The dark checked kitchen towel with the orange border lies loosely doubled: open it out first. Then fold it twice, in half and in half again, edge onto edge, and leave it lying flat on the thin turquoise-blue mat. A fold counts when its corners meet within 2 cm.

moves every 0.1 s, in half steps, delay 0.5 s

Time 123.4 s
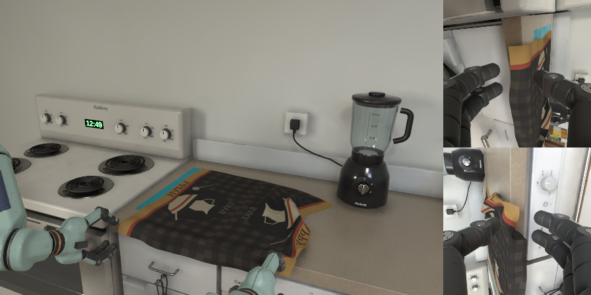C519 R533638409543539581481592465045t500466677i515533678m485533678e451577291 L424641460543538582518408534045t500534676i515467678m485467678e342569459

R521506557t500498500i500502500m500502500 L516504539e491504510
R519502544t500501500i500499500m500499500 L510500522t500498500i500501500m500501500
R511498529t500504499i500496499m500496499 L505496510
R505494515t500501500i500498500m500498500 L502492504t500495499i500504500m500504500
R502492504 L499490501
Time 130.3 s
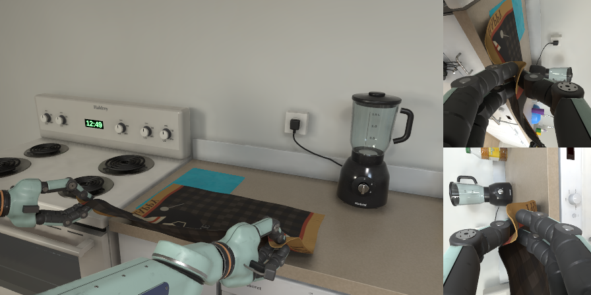C519 R531602403564530571480595478000t500491678i515507680m485505678e437552287 L414604450571530564522404520000t500508677i515493679m485493679e314545470

R518400543503500497500 L516398542503498497500e465468488
R518400543 L516398542503498497500e473476491
R518400543503500497500 L516400542501498496500e477478490
R516402542 L516400542501496496500e484478488
R516406539503502497500 L516404539e491482486
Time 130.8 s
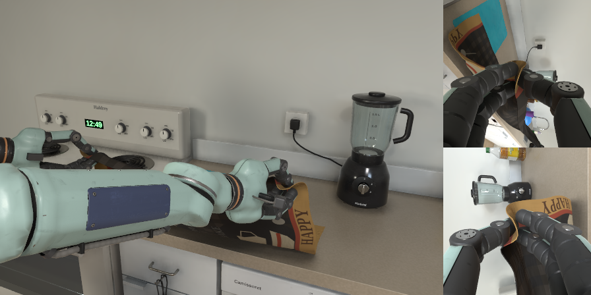C519 R534574411564528571481596480000t500491678i515507680m485505678e432532300 L418575459570527566520404519000t500508677i515493679m485493679e302532468

R516410539503502497500 L515408538503498497500e495482485
R516416536503500497500 L513414536503498497500e499484486
R516422533503500497500 L513420531503496497500e505486486
R514428532503500497500 L513426528504496496500e509488484
R514430532503500497500 L513428528504496496500e509490484
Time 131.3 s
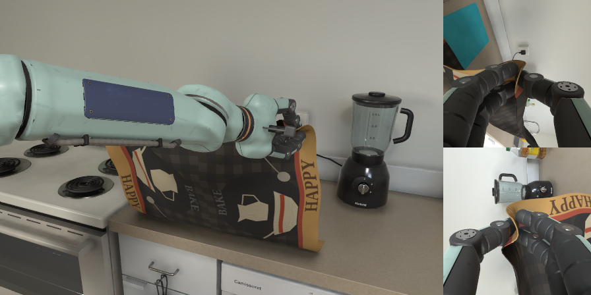C519 R538550420565526572483597481000t500491678i515507680m485505678e428518314 L422551468569525568518403518000t500508677i515493679m485493679e297528466

R514430532503500497500e500492533 L511430529504496496500e510490482
R514438529503502497500e504498525 L511438526e512490484
R515450522503502497500e504498520 L510448522503498497500e511492485
R509468517 L505468515
hold
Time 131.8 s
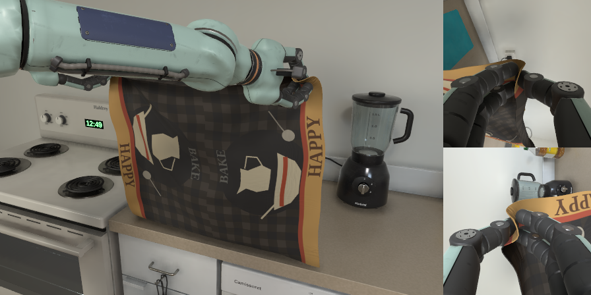C519 R542526430565523572485597483000t500491678i515507680m485505678e423508333 L425526477567522571515402516000t500508677i515493679m485493679e299525463

hold
hold
hold
hold
hold
